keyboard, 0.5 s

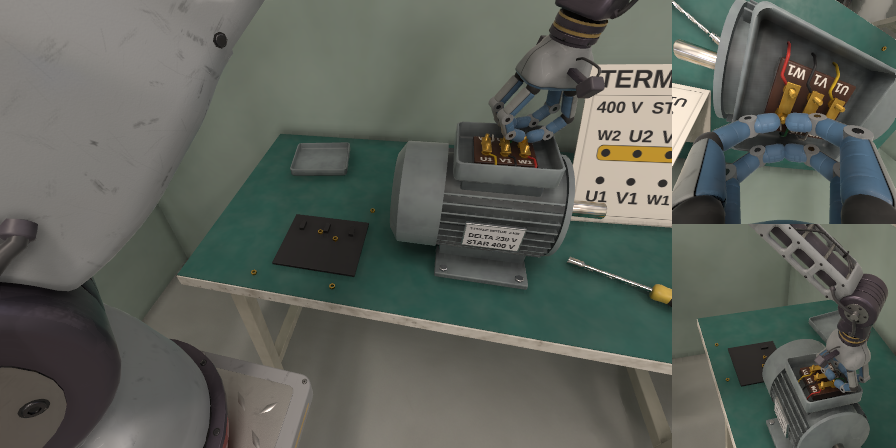R 275 308 524, -17 98 9, -98 -16 -12, 5, tips 18 -11 131, 18 10 130, -18 6 130, -18 -6 130. Base. Camera 535, -5 68 73, 100 7 0

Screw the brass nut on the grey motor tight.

> d7 f1 e20 x5
